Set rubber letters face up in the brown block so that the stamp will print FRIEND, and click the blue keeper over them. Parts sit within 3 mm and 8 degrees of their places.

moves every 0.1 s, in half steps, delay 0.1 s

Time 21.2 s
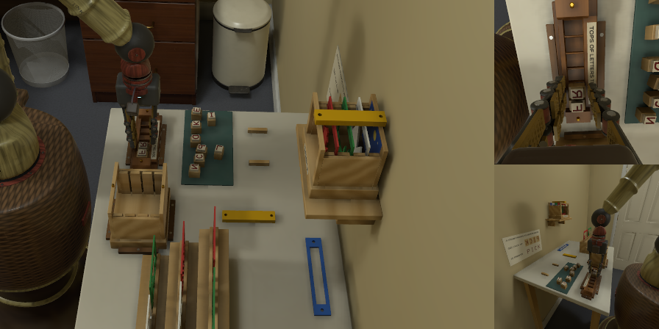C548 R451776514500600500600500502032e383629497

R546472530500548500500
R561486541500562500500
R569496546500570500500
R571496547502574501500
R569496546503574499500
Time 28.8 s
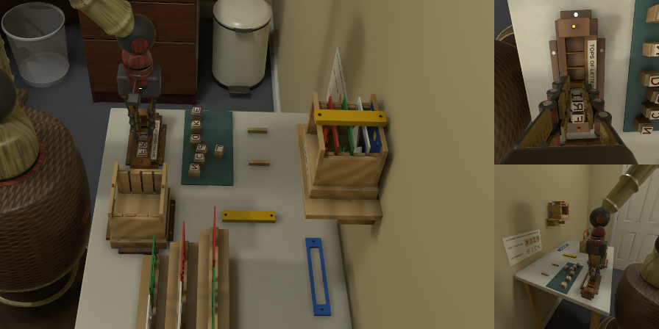C548 R451776520500600500600500502018e385629498

R499506497
R499506497
hold
hold
R498498499
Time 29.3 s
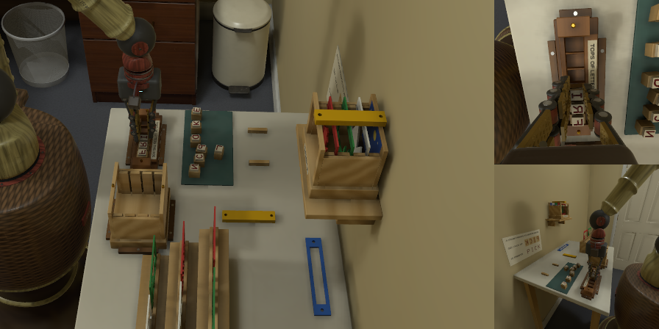C548 R451778520500600500600500502018e387630499

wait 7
R498496499500500500513
hold
hold
hold
hold
hold
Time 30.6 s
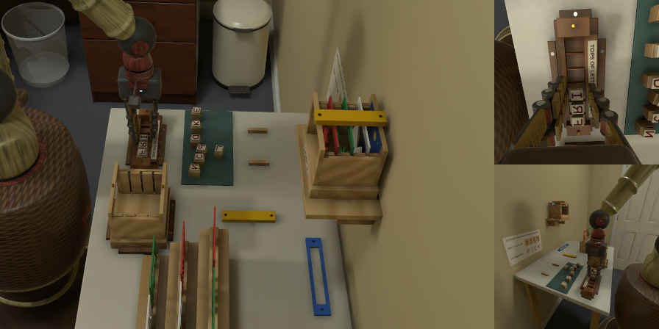C548 R451778520500600500600500502031e387630499

R499496497
R499484497
R501470503
R512464514501502498500
R528466527
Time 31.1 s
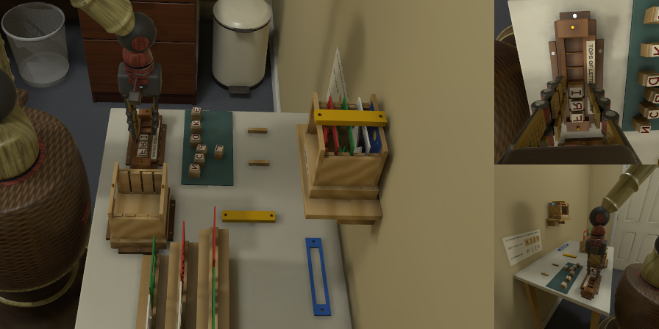C548 R452773521501600500600499502031e384629498

R547478543500502500500
R561490556499504502500
R568498561502504501500
R568496561503504499500
R562494559501504498500
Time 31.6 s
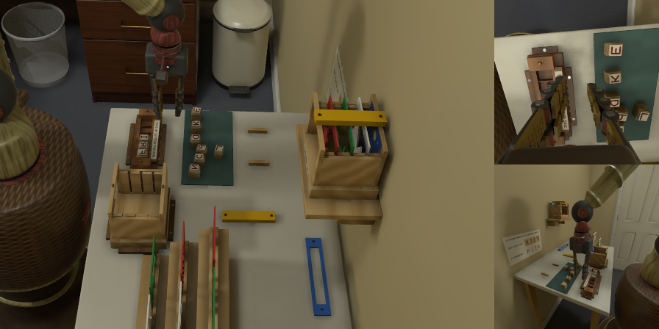C548 R469770536500600500600500499031e399631505

R557496554501504498500
R548502546
R538508533503502499500
R521514517
R508516508
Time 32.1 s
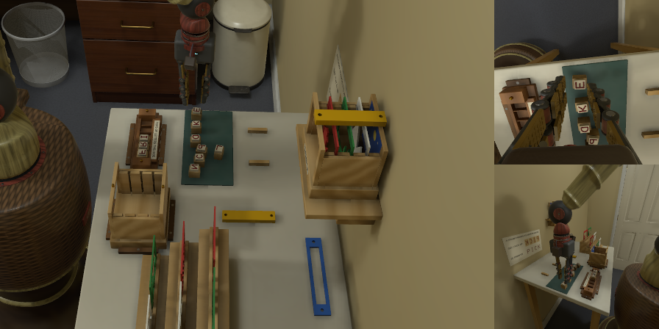C548 R481772547499600500600501496031e411635512

R499508502
R498500499
hold
hold
R499508497
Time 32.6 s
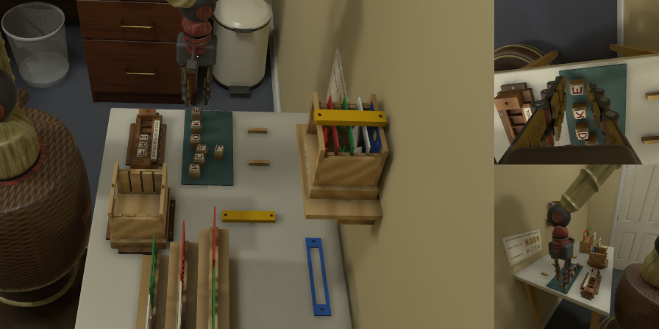C548 R482774548500600500600500496031e411636513

R497520497
R497524497500502500500
R499518497500502500483
R499510497
hold
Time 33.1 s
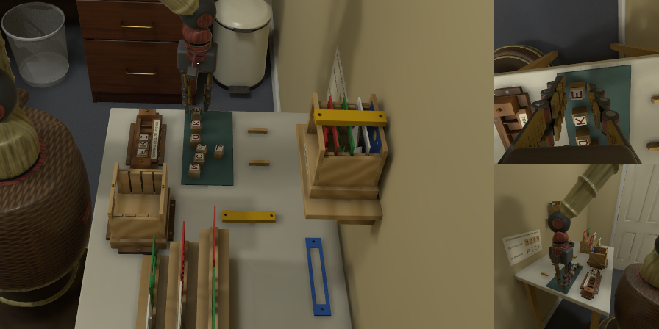C548 R482779547500600500600500495031e414638514

R496498498
hold
R498498499
hold
hold
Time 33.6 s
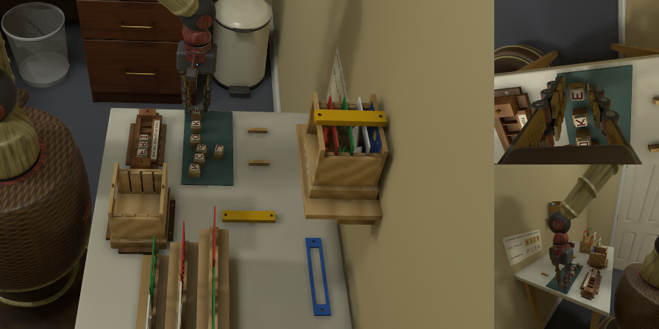C548 R482780547500600500600500495028e415638514

hold
hold
hold
hold
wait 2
R498480499
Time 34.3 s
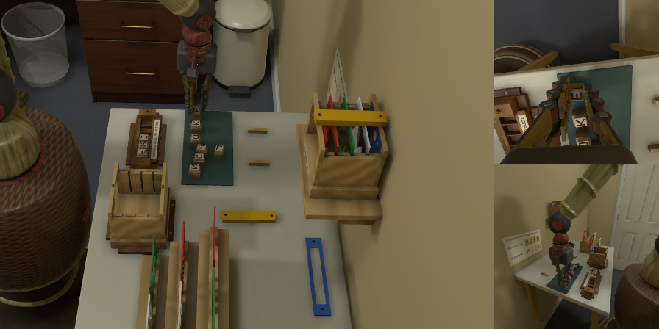C548 R482780547500600500600500495018e414638514

R498462499
R495444496
R489438491
R465450475500498500500
R439470455500496500500
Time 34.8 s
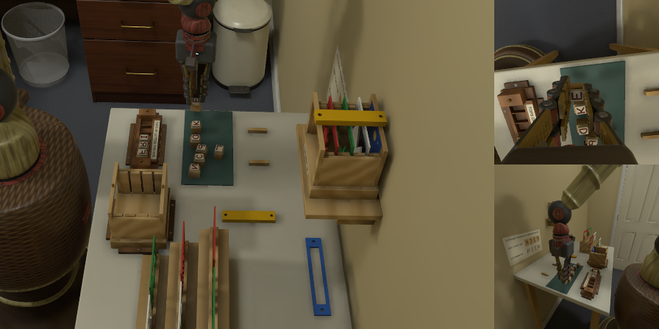C548 R480768546500600500600500496018e405633510

R422486443500494500500
R416492441
R420498443499496502500
R425500447499494502500
R437506454
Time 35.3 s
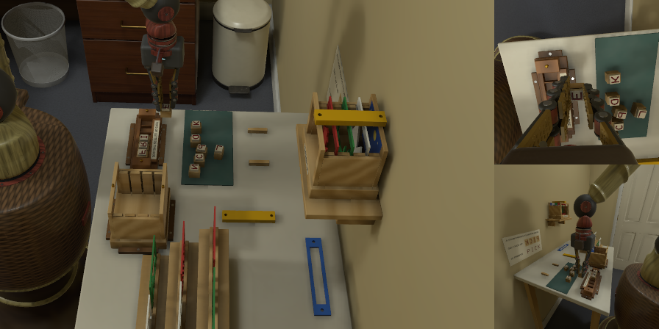C548 R460766532501600501600499500018e385628499

R452514465497498501500
R474522480
R488524493
R494514498
hold
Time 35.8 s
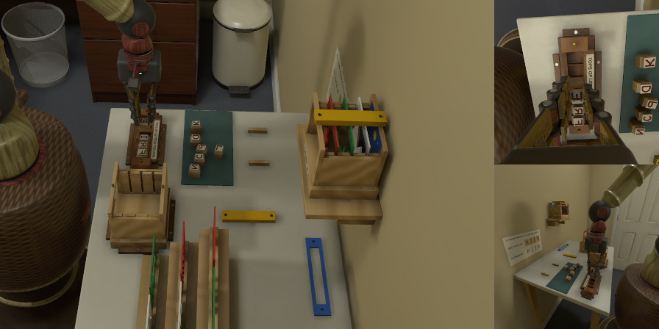C548 R451771526500600500600500502018e383628498

hold
R499496497
hold
R501498498
R501498498
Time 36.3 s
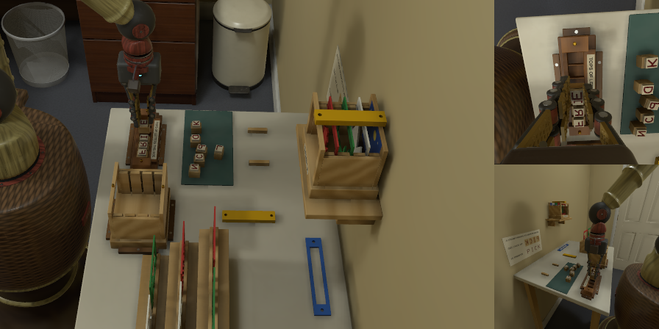C548 R451772526500600500600500502018e383629498

hold
hold
hold
R498500499
R498504499
R498506499
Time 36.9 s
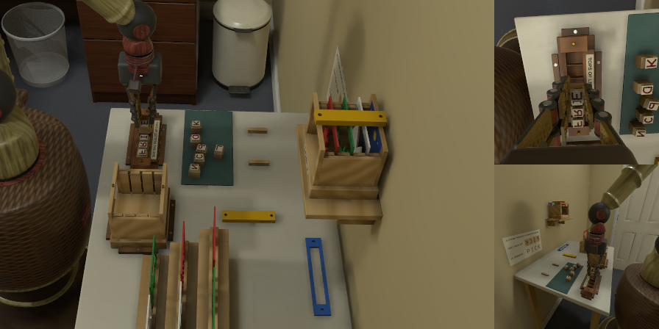C548 R451772526500600500600500502018e384629499

R499506497
R499508497
R496508498
R496508498
R496508498
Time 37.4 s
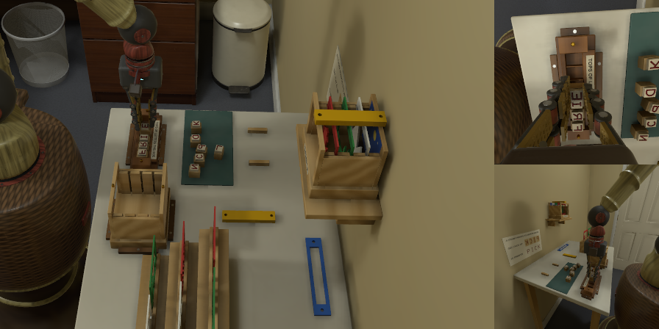C548 R451775526500600500600500502018e386629499

R499508497
R499506497
R498506499
R498508499
R498506499
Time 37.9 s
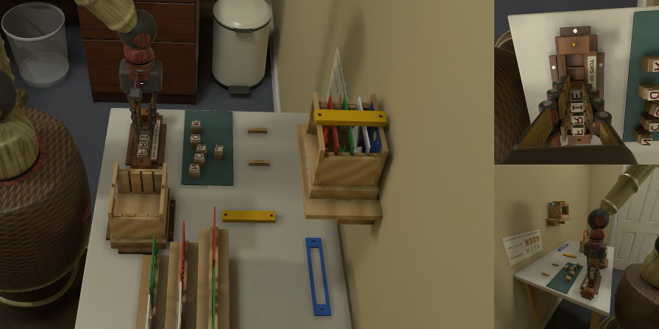C548 R451778526500600500600500502018e388630500

hold
hold
R498498499500498500513
hold
hold
hold
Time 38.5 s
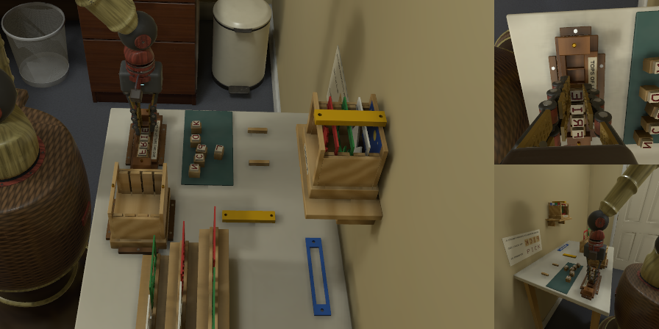C548 R451778526500600499600500503020e389630500

hold
hold
R497490497
R497476497
R506464492
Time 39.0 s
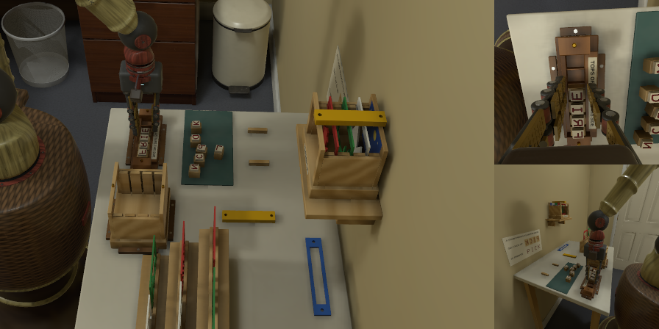C548 R451777526500600500600500503031e387630500

R521460481500502500500
R540468467
R557484452500502500500
R570494442500504500500
R574496438
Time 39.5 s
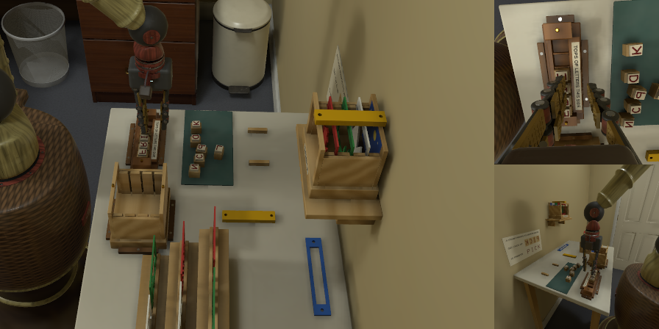C548 R459770519500600500600500501031e388629499

R571496439499504497500
R566496441
R558498449498502499500
R548504457498502499500
R534512471
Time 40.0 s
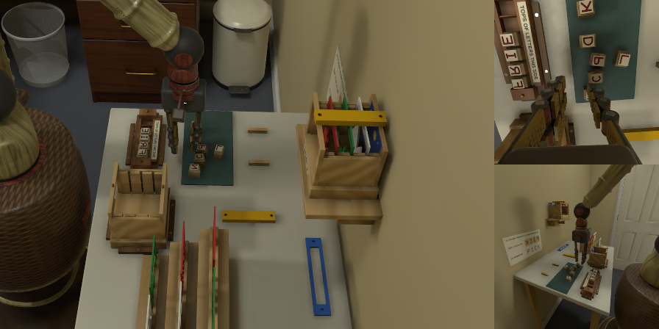C548 R478770504499600501600501498031e402631497

R515518485
R505514493
hold
hold
hold
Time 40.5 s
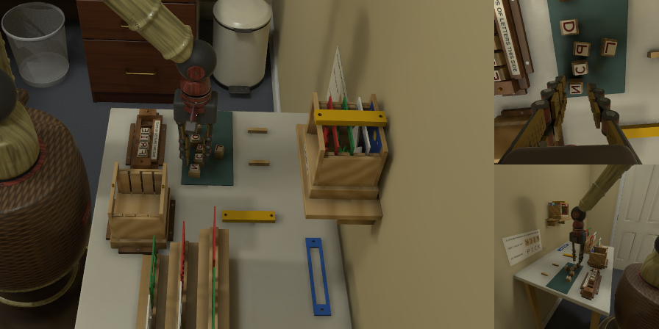C548 R483774500500600500600500498031e408633496

hold
hold
R496498498
hold
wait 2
R496508498
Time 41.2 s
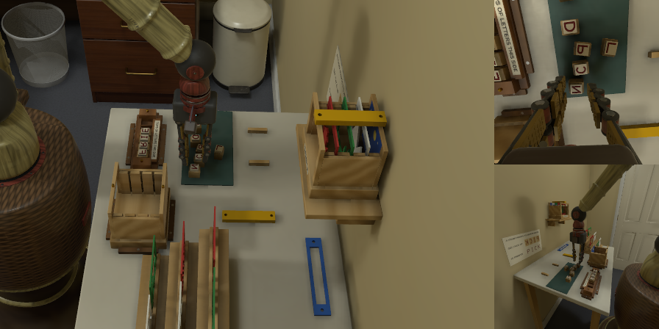C548 R483774500500600500600500498031e407633496

R496520500500502500500
R498524499
R501518498501500498483
R498510499
R496502498
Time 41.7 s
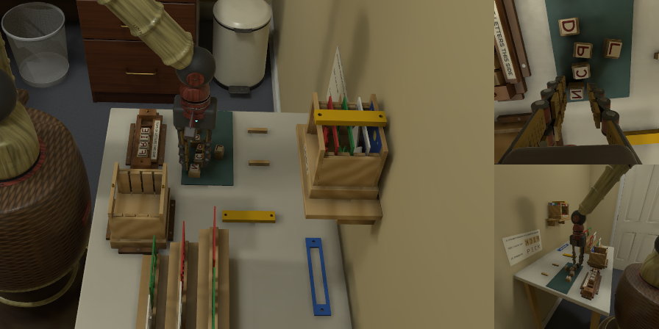C548 R483779500500600500600500497031e411635497

R496498498
hold
hold
hold
hold
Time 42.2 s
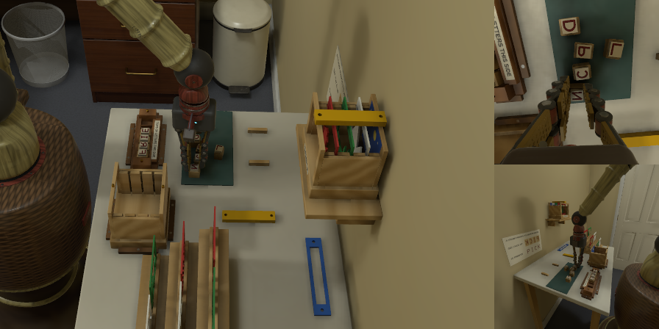C548 R483780500501600500600499497019e411635497

hold
R498480499
R498460499
R492438503
R482430512
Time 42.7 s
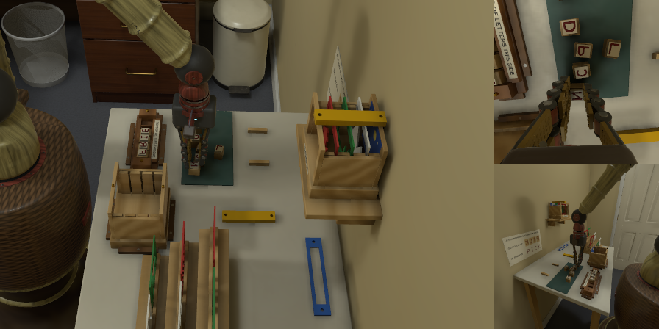C548 R483776500501600500600499497018e408633496

R458450539499498502500
R434478564501496503500
R423494576502496501500
R420498577502496501500
R421498575502496501500
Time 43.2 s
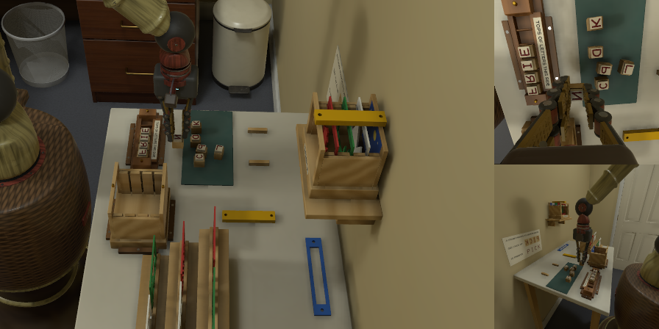C548 R468766515501600499600499500018e389628498

R424500572
R433504563503496503500
R447512549
R468522530
R486526512
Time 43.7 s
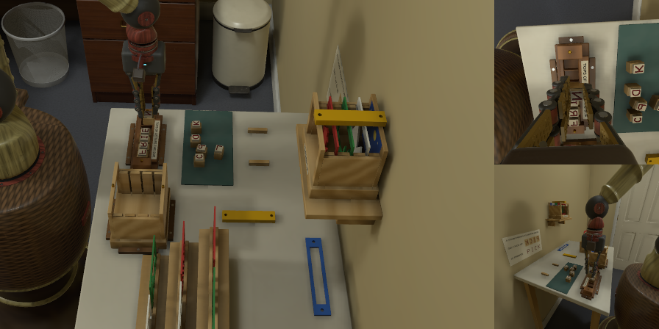C548 R451768531500600499600500503018e383628499

R495518502
hold
hold
hold
R499498497
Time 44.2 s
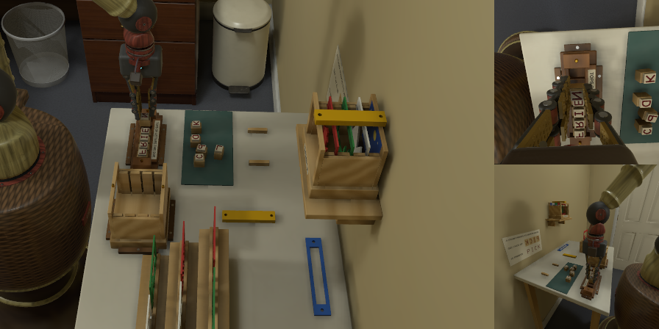C548 R451771532500600500600500502018e385629500

R501504498
R501508498
R498508499
R498506499501500498500
R498506499
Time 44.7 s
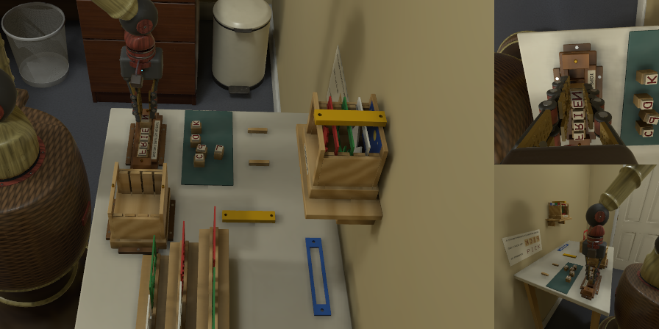C548 R451773532499600500600501502018e386629500

R499506497
R497508497
R496508498
R498508499
R498506499
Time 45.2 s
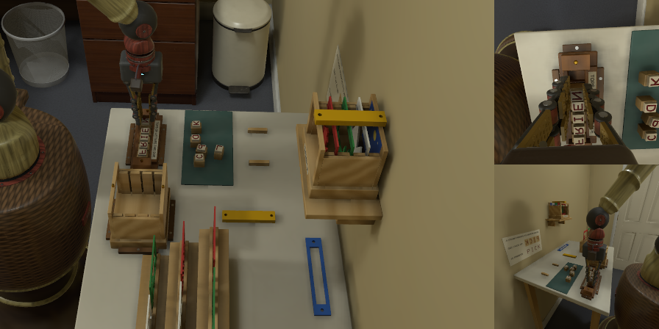C548 R451776532500600500600500502018e388630501

R498508499
hold
R499500497
hold
hold
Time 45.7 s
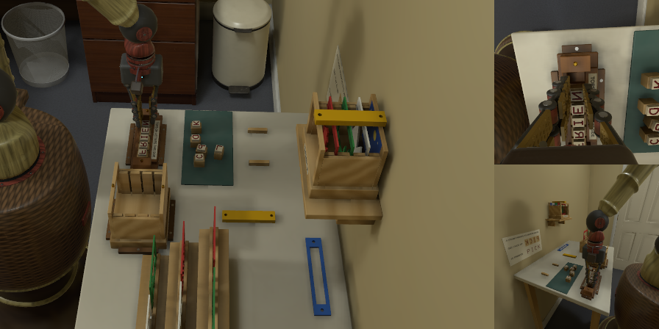C548 R451778532500600500600500502018e390630502

hold
R498498499500500500513
hold
hold
hold
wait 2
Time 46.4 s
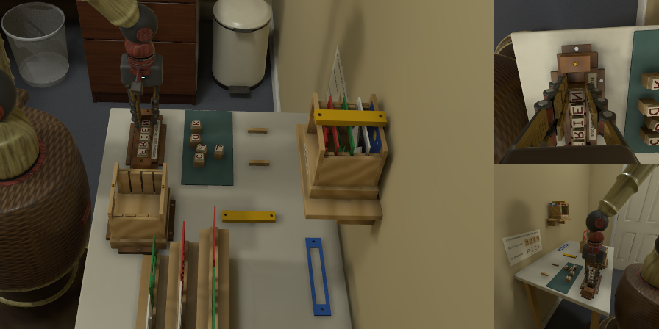C548 R451778532500600500600500502030e390630502

hold
hold
R496488498
R499474497
R509464493
R530462486
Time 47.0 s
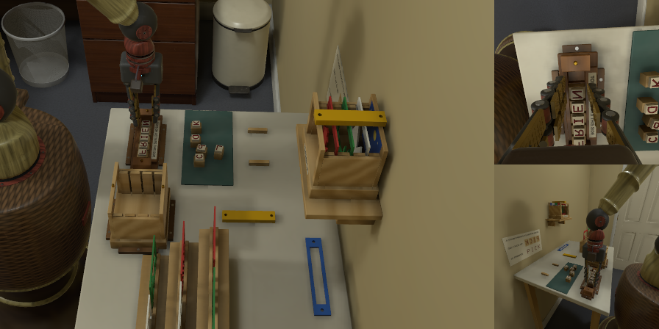C548 R451775532500600500600500502031e387629501

R553470477500498500500
R574484468
R584494464
R586496465498498499500
R577498467
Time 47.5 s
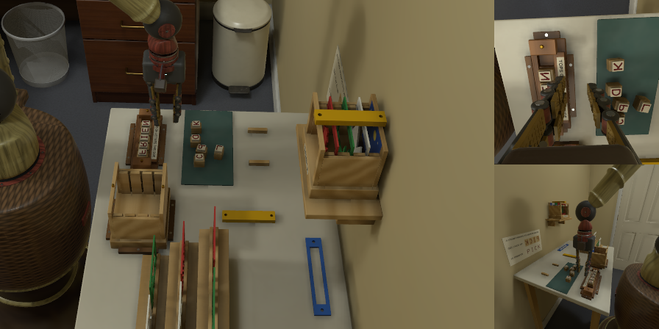C548 R469770525499600501600501503031e398630502

R564502472
R543510479
R520518489
R504516495
R501506498
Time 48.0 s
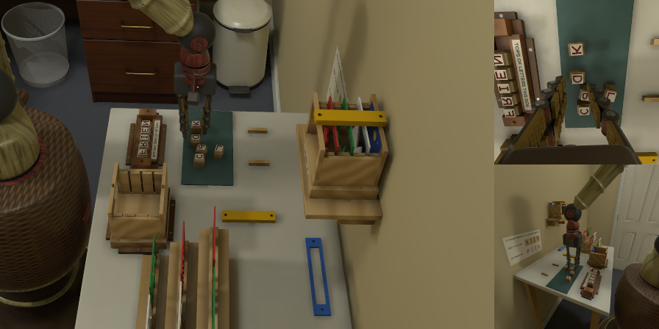C548 R482773520499600500600501504031e408633502

hold
hold
R496508498
R496518498
R498522499
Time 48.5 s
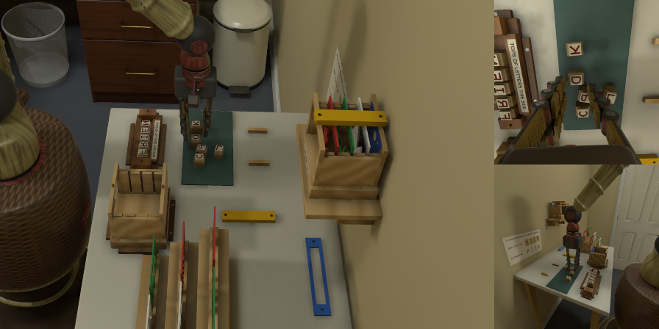C548 R482775519500600500600500504031e409634503

R498520499500498500483
R498512499
R499502497
hold
hold
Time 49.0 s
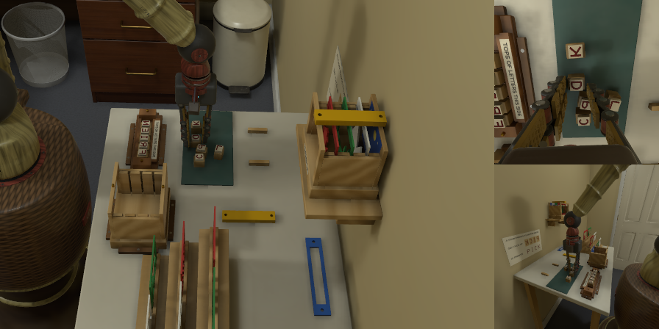C548 R482779519500600500600500505024e412635503

R498498499
hold
hold
hold
R498480499
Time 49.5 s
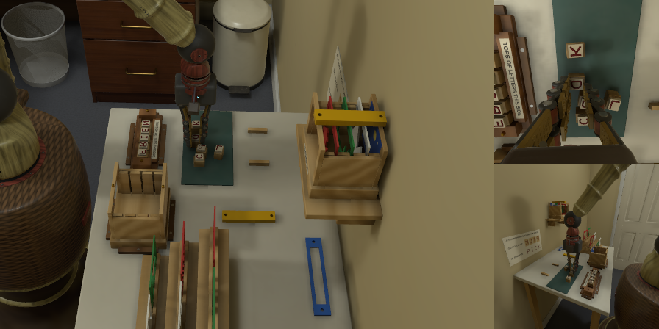C548 R482779519500600500600500505018e412635503

R498462499501502498500
R494442500500510500500
R488438502500520500500
R484450508500542500500
R476474512501564503500
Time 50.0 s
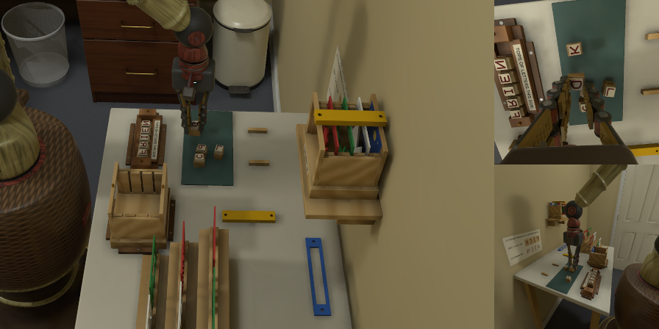C548 R480767521501600500599499487018e402631502

R473490513502574501500
R473494513500576500500
R470496514500576500500
R470496514502576501500
R472498514502576501500
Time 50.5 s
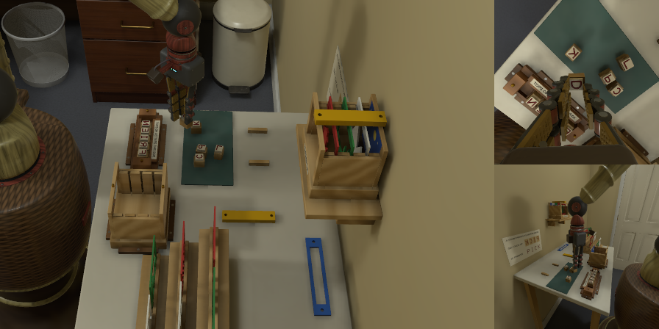C548 R473766525500600500567500426018e397629502

R472498514500576500500
R473496513500576500500
R471496512502576501500
R470498514502576501500
R472496514500576500500
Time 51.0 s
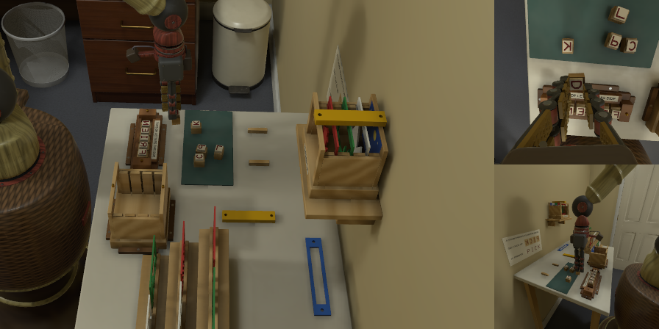C548 R466766529500600500502500400018e392629501

R472496514500576500500
R471498512500576500500
R473498513503576499500
R472496514503576499500
R470496514500578500500
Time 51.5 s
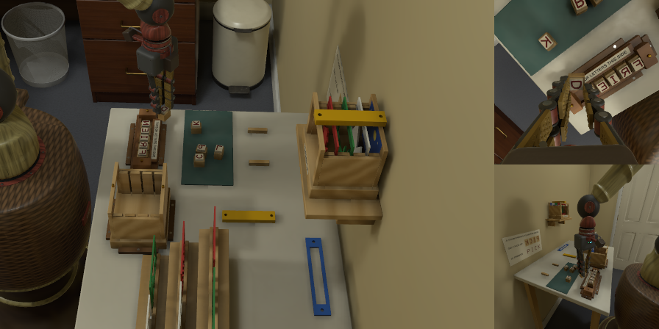C548 R459766533501600500436501423018e388628501

R472496514500576500500
R473498513502574501500
R473502513502572501500
R476506512502564501500
R481510509500552500500
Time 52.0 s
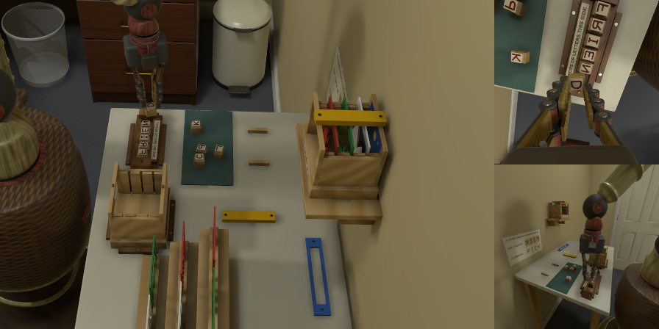C548 R452767537500600500402500480018e385628500

R487518505500534500500
R493522501502516501500
R496512498502506501500
R496502498
hold
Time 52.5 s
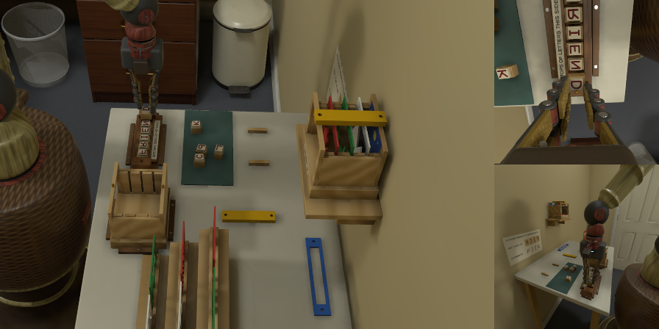C548 R451771538500600500400500497018e387628501

hold
hold
hold
R498500499
R498504499
R498508499
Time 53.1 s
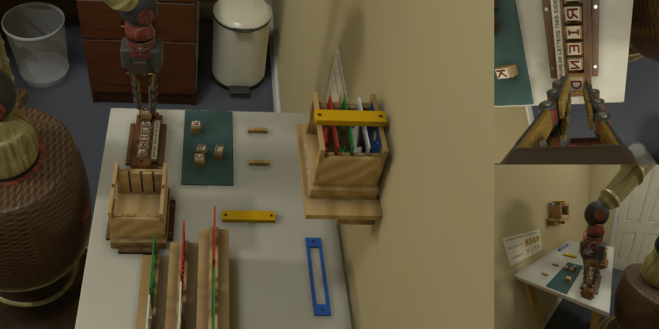C548 R451772538500600500400500497018e387629502

R498508499501498498500
R498506499
R499506497
R499506497e508506506
R498506499e508506506
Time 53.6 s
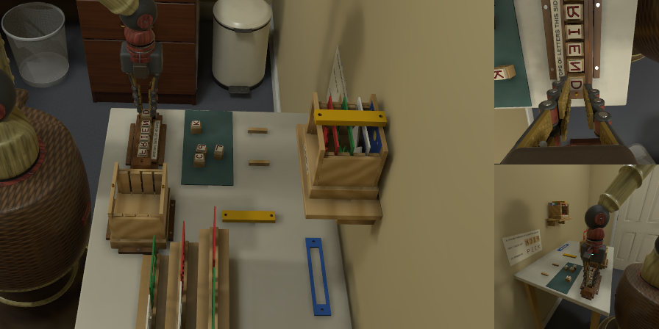C548 R451775538500600501400500496018e389629503

R498506499e508506506
R498506499e508506506
R499508497e508506506
R499506497e510504506
R496502498e507504505
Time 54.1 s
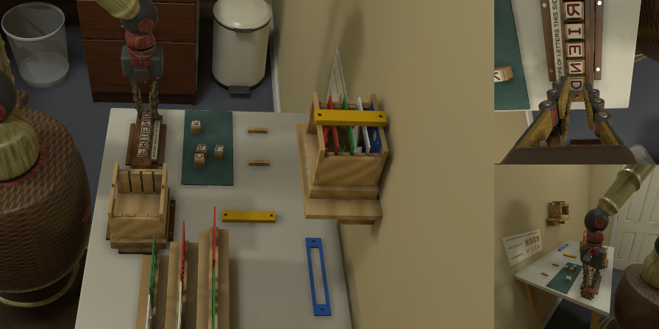C548 R451777538500600501400500496018e390631503

Re505502504
R496498498
hold
R499498497500500500513
hold
hold
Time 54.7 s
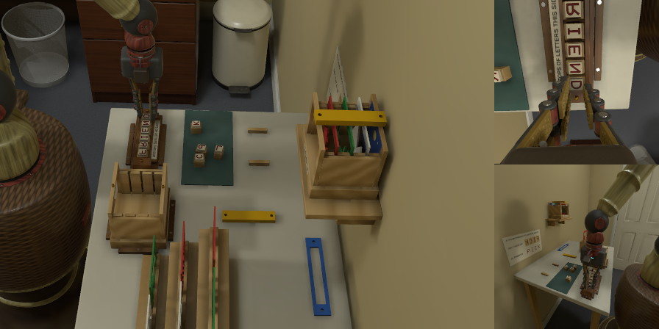C548 R451778538500600500400500496018e390631504

hold
hold
hold
R498494499
R499480497
